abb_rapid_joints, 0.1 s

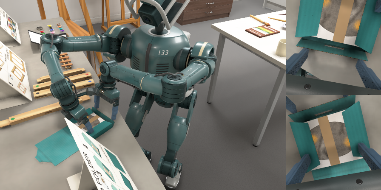R joints 105 34 -107 88 -62 88 -110, 456 -145 41, -25 9 -96, 33 94 0, 104. L joints 99 -3 -93 102 -93 84 -91, 341 -112 29, 20 -6 -98, -28 -96 0, 104. Torso joints 253. Base. Camera 1035 415 761, -72 -35 -60, -44 90 0
T_ROB_R: MoveAbsJ [105.5,33.7,-106.5,88.3,-62.3,88.1,-110.1], vmax, fine, tool0;
T_ROB_R: g_MoveTo 104.0;
T_ROB_L: MoveAbsJ [99.4,-2.6,-93.1,102.3,-93.4,84.0,-91.0], vmax, fine, tool0;
T_ROB_L: g_MoveTo 103.8;
Set_torso [252.9];
Set_base [0.0,0.0,0.0];

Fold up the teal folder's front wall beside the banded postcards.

T_ROB_R: MoveAbsJ [105.5,33.5,-107.7,88.1,-61.6,87.2,-110.7], vmax, fine, tool0;
T_ROB_L: MoveAbsJ [101.4,-2.8,-96.0,107.0,-102.3,82.1,-84.5], vmax, fine, tool0;
T_ROB_L: g_MoveTo 103.5;
Set_torso [253.9];
